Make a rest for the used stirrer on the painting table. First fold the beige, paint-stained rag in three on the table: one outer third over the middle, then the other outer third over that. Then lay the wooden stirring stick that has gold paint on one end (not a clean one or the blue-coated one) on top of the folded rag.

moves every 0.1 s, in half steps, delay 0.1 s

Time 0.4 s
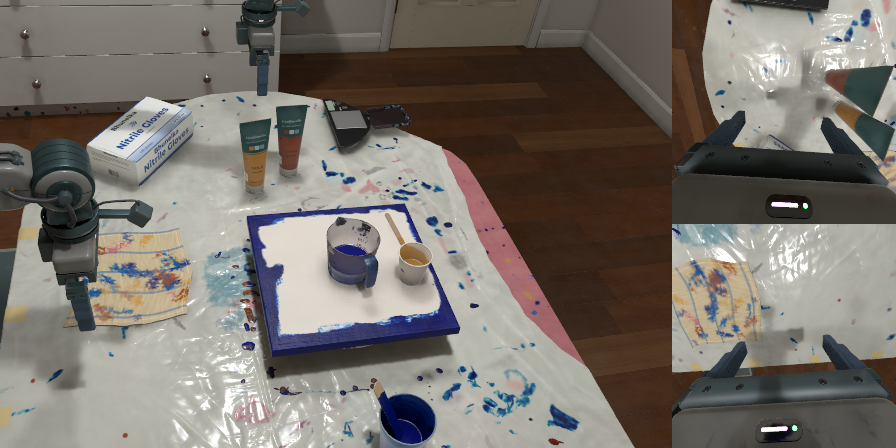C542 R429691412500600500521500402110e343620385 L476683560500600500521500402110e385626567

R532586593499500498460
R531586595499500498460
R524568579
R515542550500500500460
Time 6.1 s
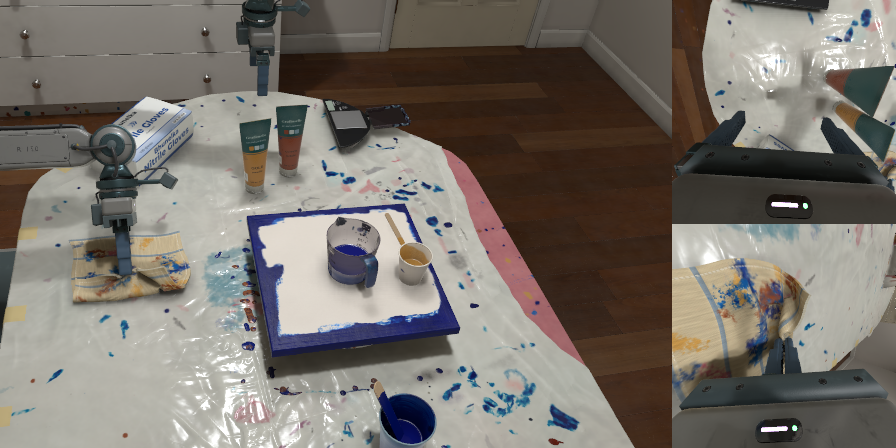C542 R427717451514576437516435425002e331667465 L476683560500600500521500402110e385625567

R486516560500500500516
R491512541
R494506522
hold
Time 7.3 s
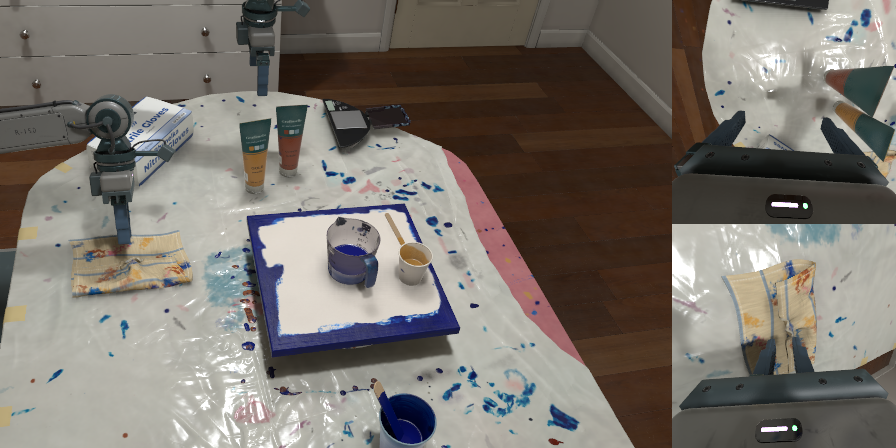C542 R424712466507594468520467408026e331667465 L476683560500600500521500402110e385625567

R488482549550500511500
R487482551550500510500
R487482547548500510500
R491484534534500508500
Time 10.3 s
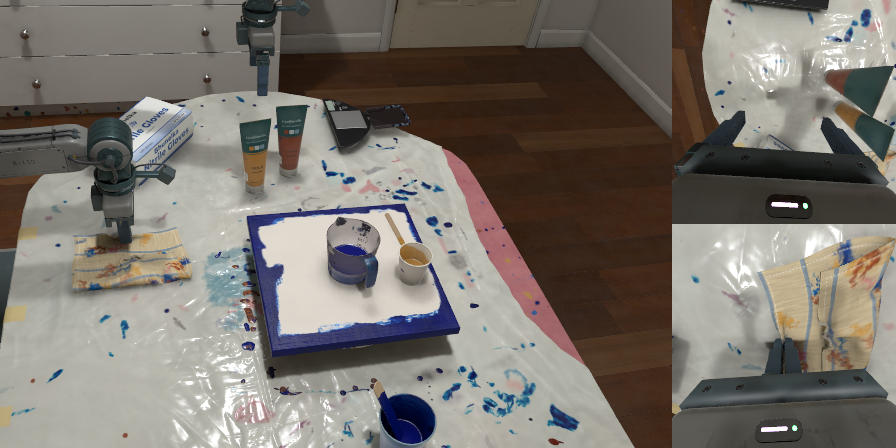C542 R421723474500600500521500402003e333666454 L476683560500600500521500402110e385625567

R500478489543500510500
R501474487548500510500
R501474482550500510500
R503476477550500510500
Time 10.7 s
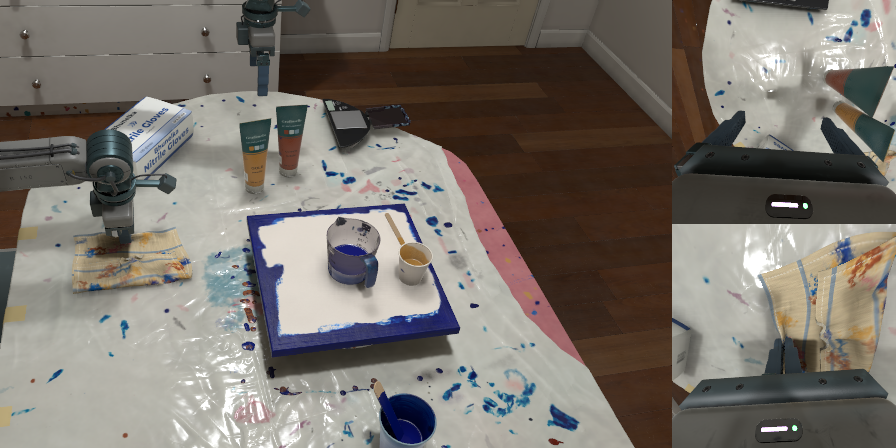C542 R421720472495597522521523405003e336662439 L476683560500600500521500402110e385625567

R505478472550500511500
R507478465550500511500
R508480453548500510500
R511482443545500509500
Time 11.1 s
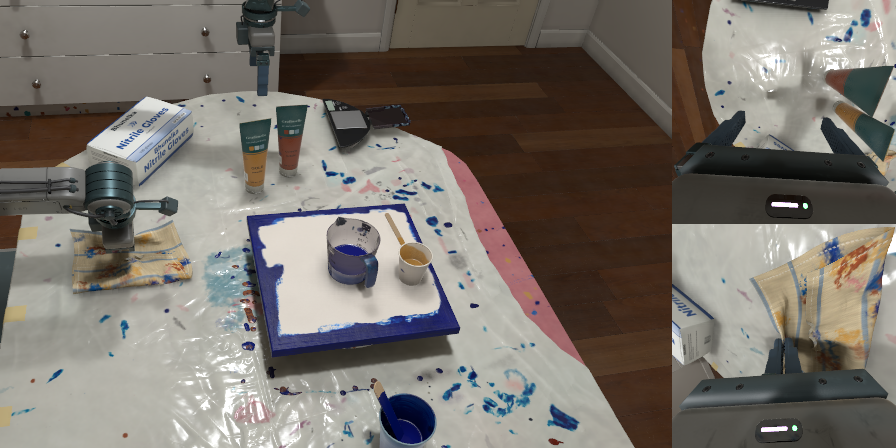C542 R422718468489587548519549415003e340656425 L476683560500600500521500402110e385625567

R513486434533500506500
R517492426521500504500
R516496424
R516502424
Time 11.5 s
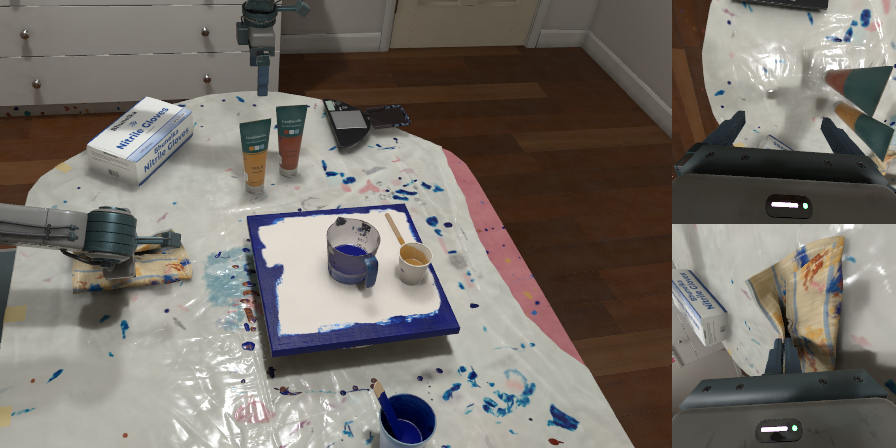C542 R425716455486576563517564425003e345650416 L476683560500600500521500402110e385625567

R513508432
R511510443500502500515
R506508463
hold
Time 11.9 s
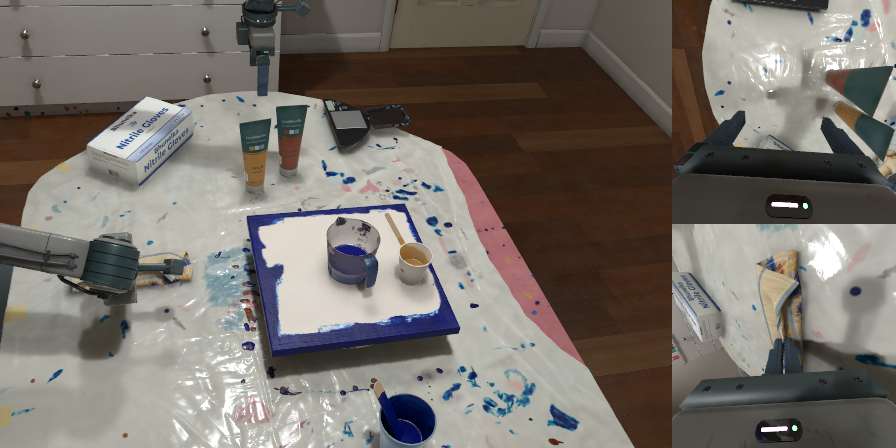C542 R427718445486576563516565426003e349648413 L476683560500600500521500402110e385625567

hold
hold
hold
R497494499497500499500
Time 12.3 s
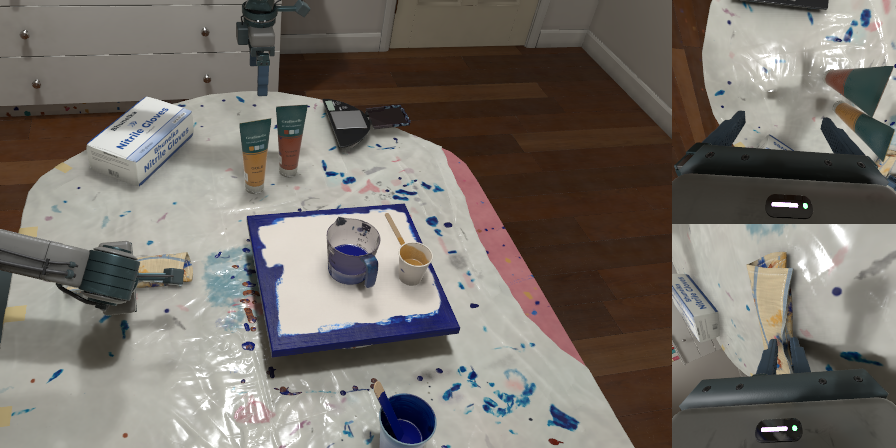C542 R427718445486576563516565426018e349648413 L476683560500600500521500402110e385626567

R501484491488500497500
R503472481478500494504
R504462474468500492500
R504460474466500492500
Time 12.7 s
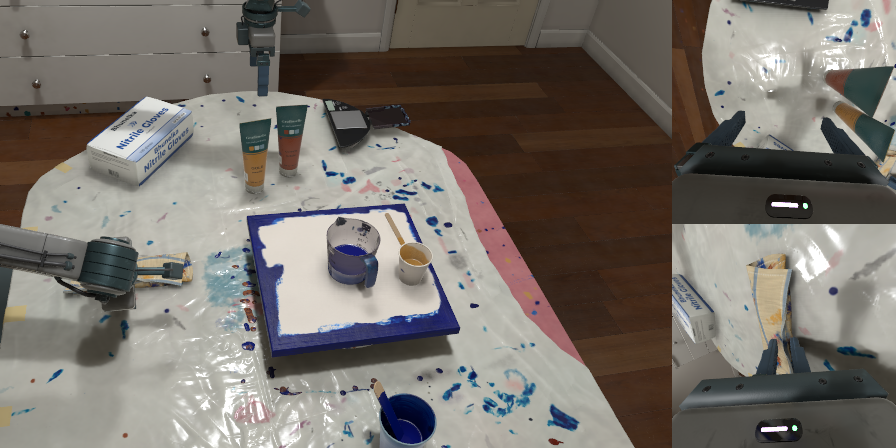C542 R428714441489583554518555418022e347646410 L476683560500600500521500402110e385625567

R503468481474500494500
hold
hold
hold
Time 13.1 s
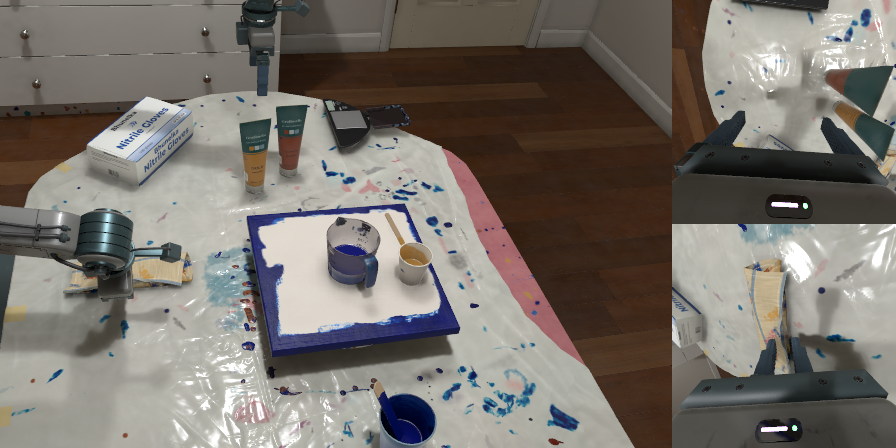C542 R429712440490588546519547414022e345644407 L476683560500600500521500402110e385625567

hold
hold
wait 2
R537478515495508493500 L501482517
R578456530489516485503 L503468533
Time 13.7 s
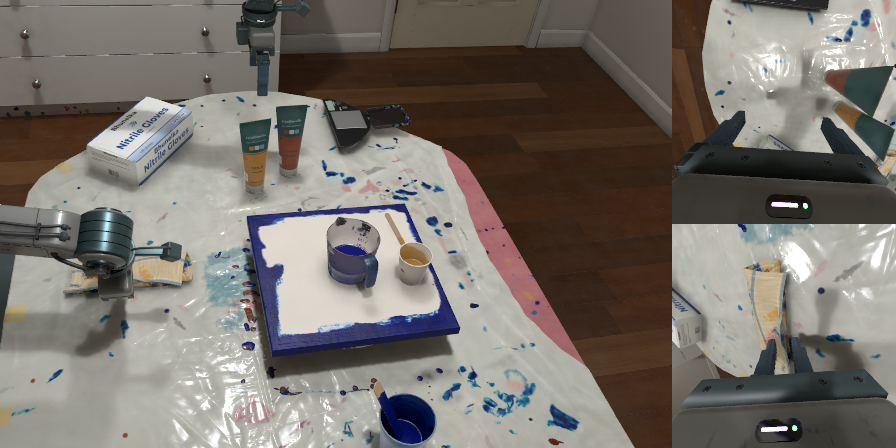C542 R429711440491588546518547413022e346644408 L476683560500600500521500402110e385626567

R613438541484524478500 L507456547
R626432547482526477504 L507454553
R630430547479528476500 L508452555
R630428547481528475505 L507450553
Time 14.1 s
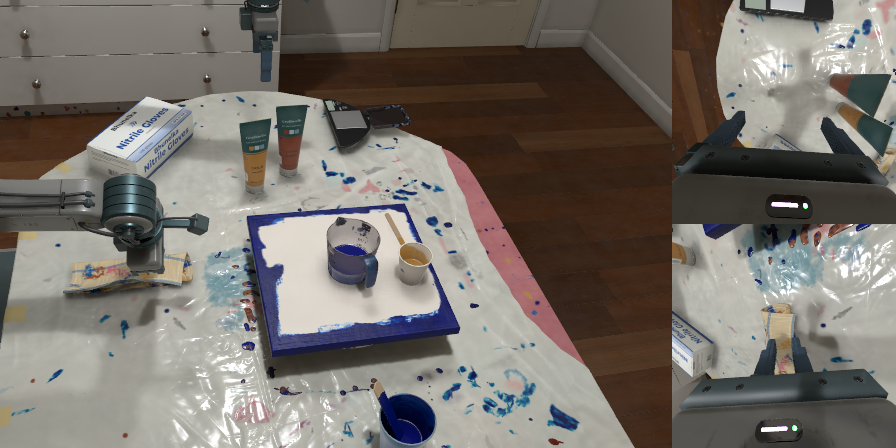C542 R451701447509593536510535407027e355647414 L478675569500600500521500402110e386625571

R630428545481528475500 L508448551
R627428544481528475500 L506450550
R627428544481528475500 L506450552
R627426544481528475500 L506450552
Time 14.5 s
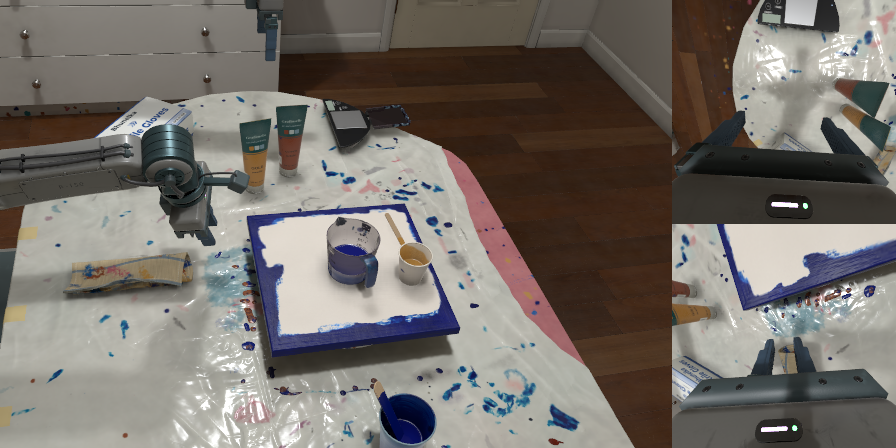C542 R472690454526594524499525403027e367650427 L479668577500600500521500402110e388623575

R627426544481528475500 L507450553
R627424544481528475504 L508452549
R627424544481528475500 L504464535
R627424544479528476505 L500478522
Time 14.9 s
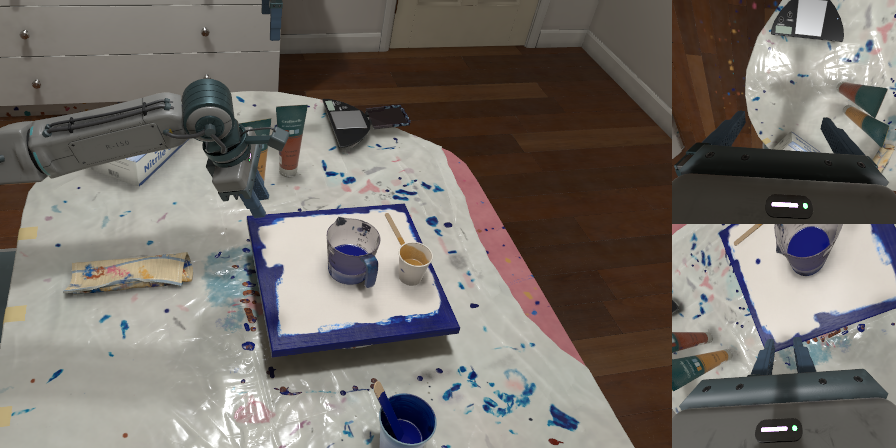C542 R493678461540591509487516402027e381650442 L481661584500600500521500402110e391621580

R624424543479528476500
R624424543479528476500
R623424544481526475500
R623424544480526474500
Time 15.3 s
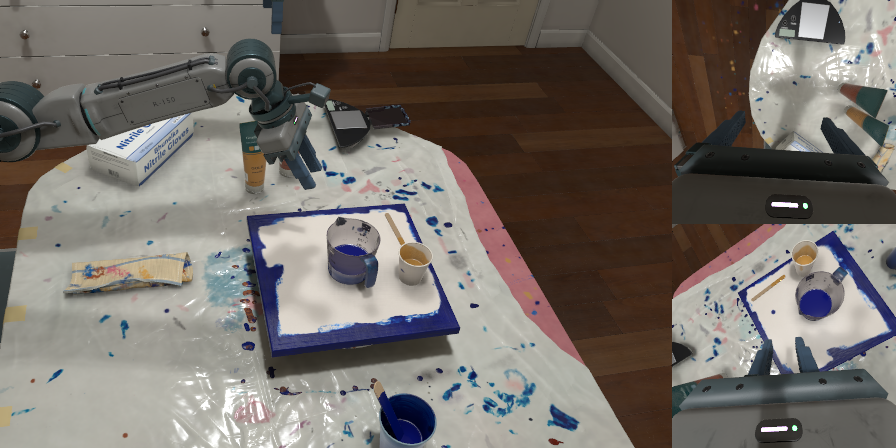C542 R513667468552585492473508404032e395643459 L481661584500600500521500402110e391621581

R623424544480528474500
R623422544479528476503
R623422544479528476500
R616426543482526477500
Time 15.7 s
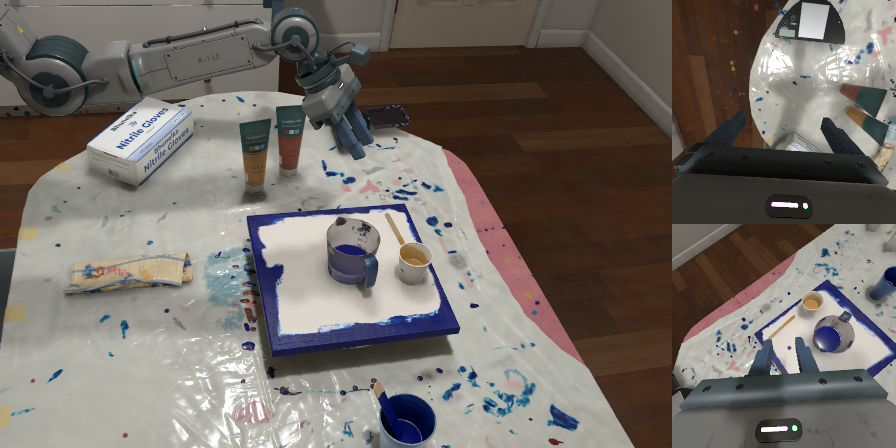C542 R531657473559577477461502408032e410630474 L481661584500600500521500402110e391621581

R582446530486518482500
R543466519
hold
hold
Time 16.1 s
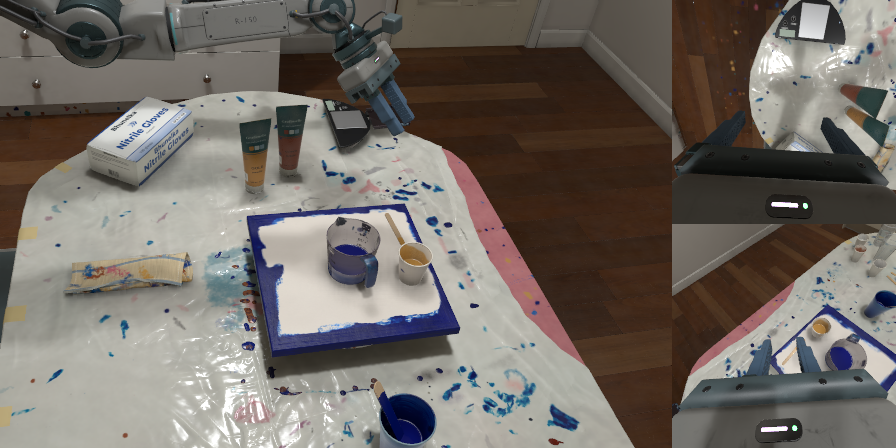C542 R542650478562571467454500411035e417618481 L481661584500600500521500402110e391621581

hold
hold
hold
R498498501
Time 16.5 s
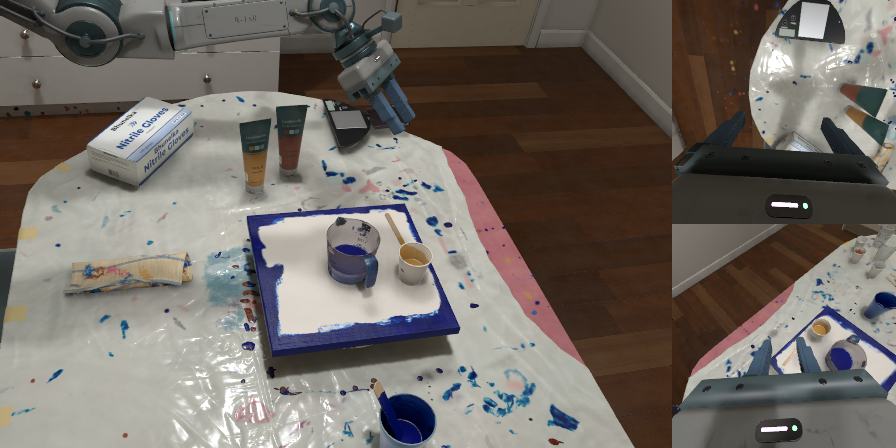C542 R542650477563571468454500411035e417618481 L481661584500600500521500402110e391621581

hold
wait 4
L496496502
L494496502
hold
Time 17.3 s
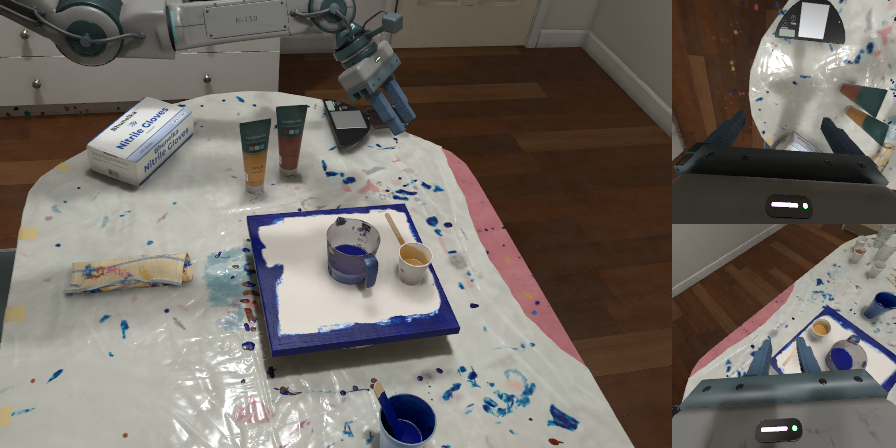C542 R542650477563571468454500411035e418618481 L481661584500600500521500402110e391621581

hold
hold
hold
R496500502 L496500502
R496508502e505504502 L496508502e503506503
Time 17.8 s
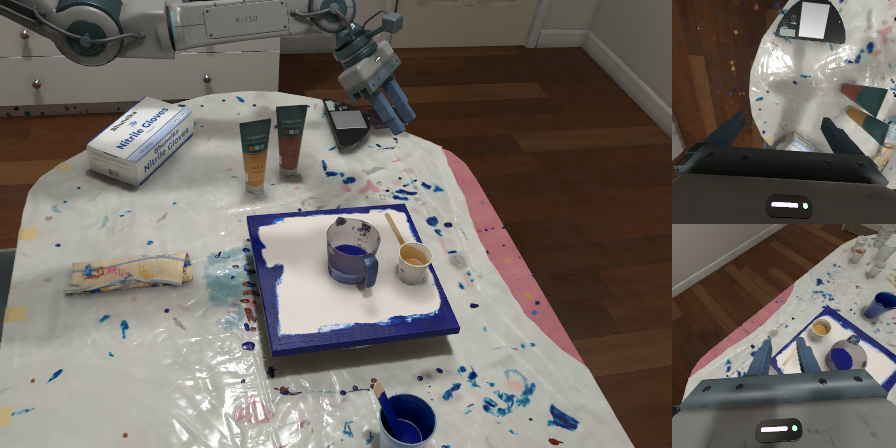C542 R542650477563571468454500411035e417618481 L480661584500600500521500402110e391621581

R496522502e505518502 L496522500e503520503
R496538500e505534502 L496538500e505536502
R496552502e505542502 L498552501e503544503
R498562501e505546502 L498564501e503550503
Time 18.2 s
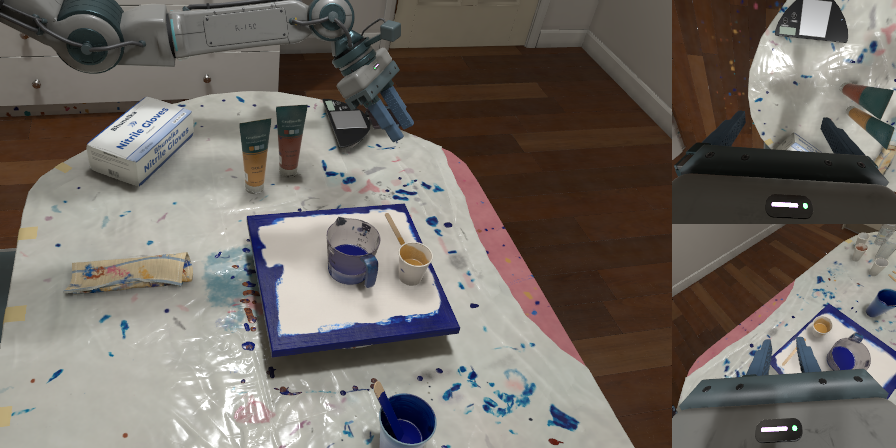C542 R542657477562571468454500411035e417623481 L480667584500600500521500402110e390626581

R498562501e505548502 L498562501e504552505
R496558502e505550502 L498562501e503554503
R496554500e505550502 L498556501e503552503
R496554500e505550502 L496554502e503552503
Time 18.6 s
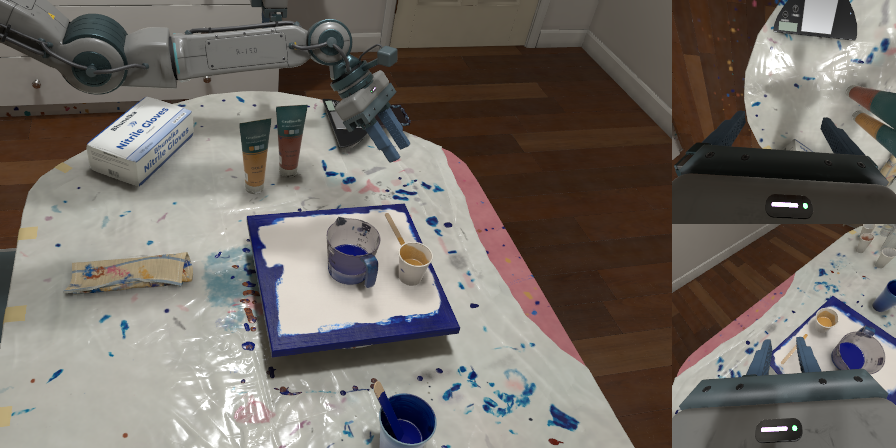C542 R542668477562571468454500411035e417633481 L480678584500600500521500402110e390636581

R496554500e505548502 L496554502e503552503
R496552502e505548502 L496554502e503550503
R496552502e505548502 L498554501e503550503
R496552502e505548502 L498554501e505550502
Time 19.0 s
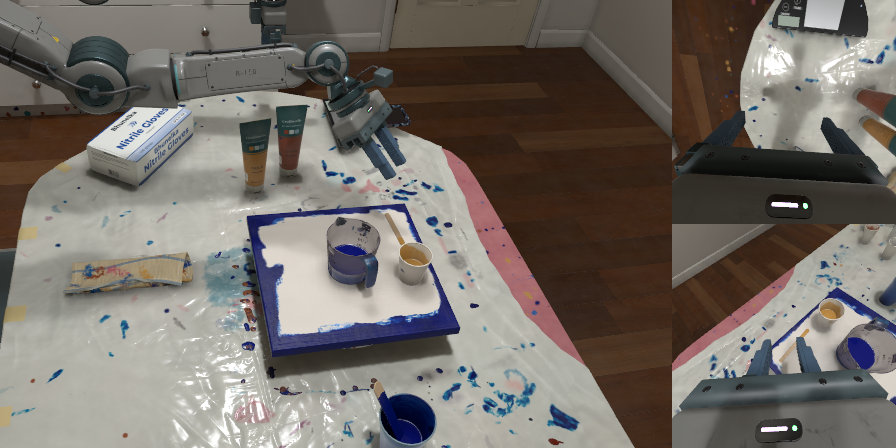C542 R542676477562571468454500411035e417642481 L480686584500600500521500402110e390645581

R496552502e505548502 L498552501e505550502
R497552499e505548502 L496552502e503550503
R497550499e505548502 L496552502e503550503
R497548499e505548502 L496548502e503550503
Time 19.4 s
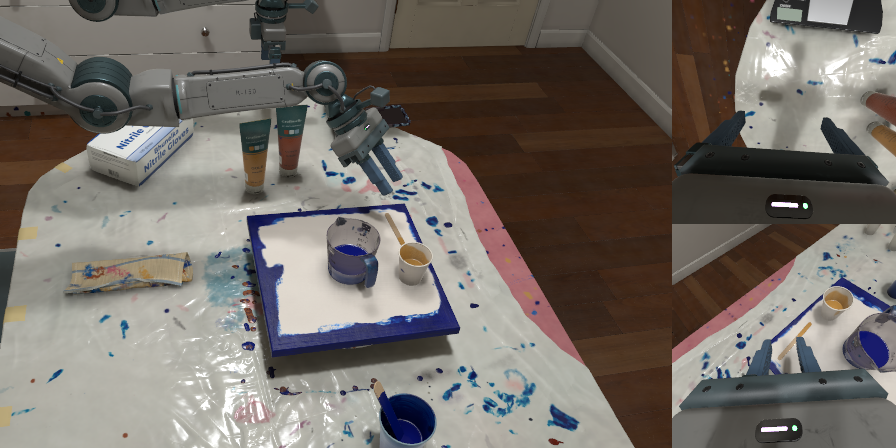C542 R542686477563571468454500411035e417651481 L480696584500600500521500402110e390654581

R496538502e505548502 L497540499e505548502
R496524502e505532502 L497526499e505534502
hold
hold
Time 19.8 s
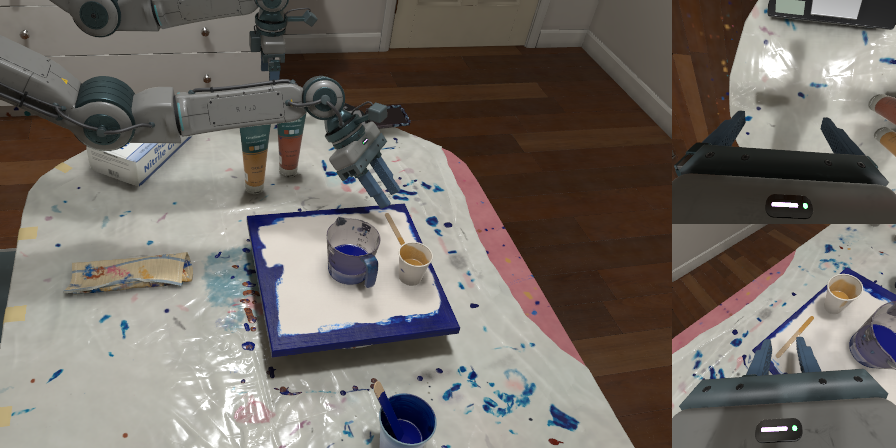C542 R542690477563571468454500411035e418658481 L480700584500600500521500402110e391661581

L496498502
hold
hold
hold
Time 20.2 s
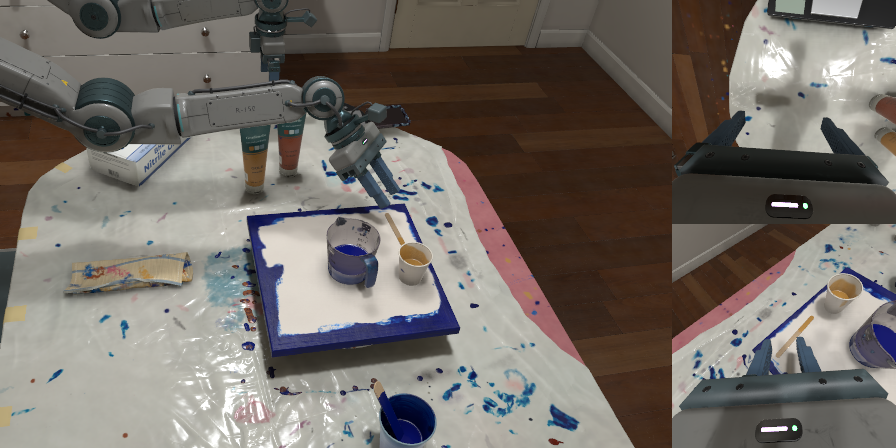C542 R542690477563571468454500411035e418658481 L480700584500600500521500402110e391661581

R508518494498502501500
R516534487494504502500
R522548484
R520548485494504502500
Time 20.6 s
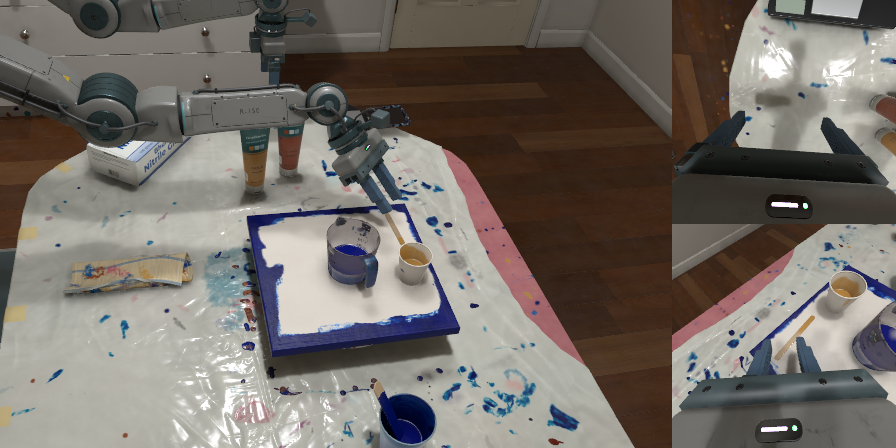C542 R545696475561571465452498412035e420653482 L480700584500600500521500402110e391661581

R511540491
R500528496498502501496
R486516497500512500500
R473506498500522500492
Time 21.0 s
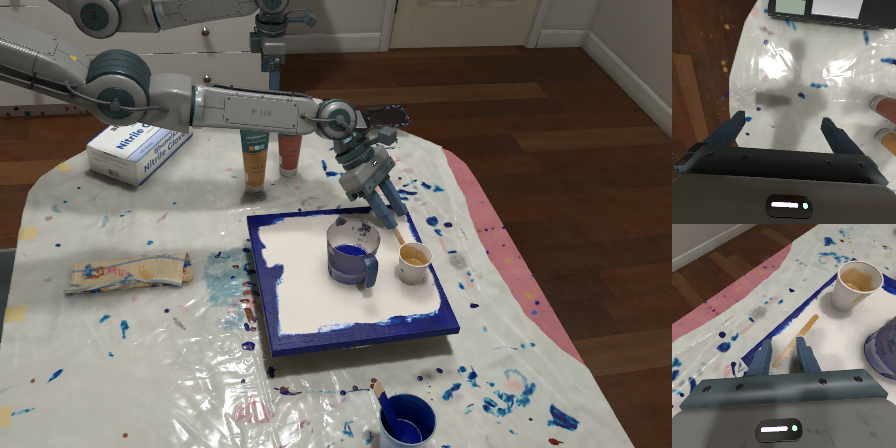C542 R546701474559571462449497414027e424644483 L480700584500600500521500402110e391661581

R464498498499532498500
R459498496500536500500
R458498492500536500500
R458498487500534500500
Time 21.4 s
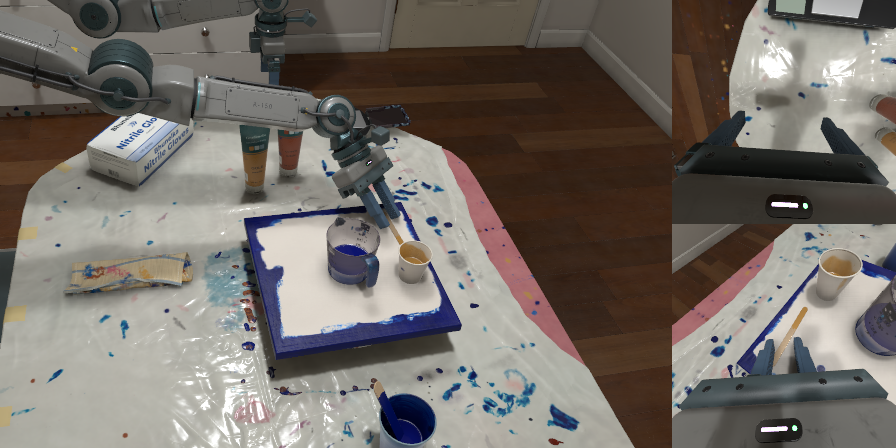C542 R541701474552571452434497425027e426640486 L480700584500600500521500402110e391661581

R460500487501528497500
R461502486505524496500
R469502489
hold
